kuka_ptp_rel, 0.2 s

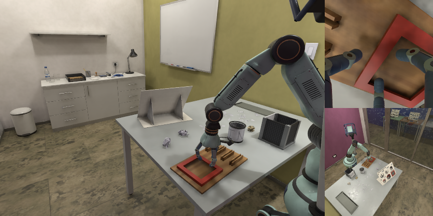R joints -37 20 118 -13 34 -47, 316 256 40, 0 -1 -100, -7 100 -1, 59, tips 0 -38 146, 33 19 146, -32 19 147. Torso joints 155. Base. Camera -164 864 594, 77 -53 -36, -56 -83 1

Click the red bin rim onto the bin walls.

PTP_REL {A1 -0.10, A2 1.18, A3 -0.16, A4 -0.36, A5 -0.98, A6 0.52}
